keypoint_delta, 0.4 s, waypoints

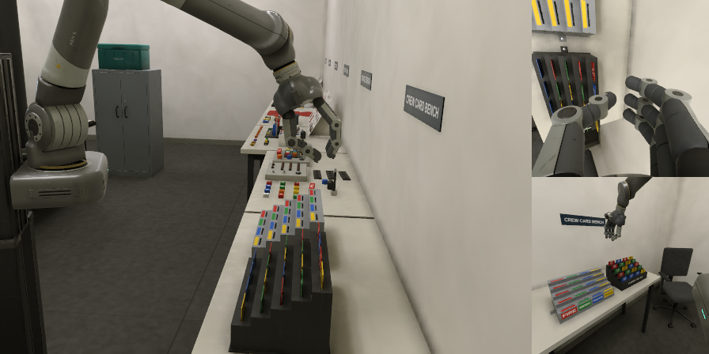R 134 216 1071, 45 89 -3, 89 -45 -7, 11, tips 0 -18 175, 30 16 178, 0 16 178, -30 16 178. Base. Camera 567, 1 26 97, 100 -2 0

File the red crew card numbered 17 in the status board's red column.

R501600500495502500503498499t500500500i500500500m500500500r500500500 B500500500
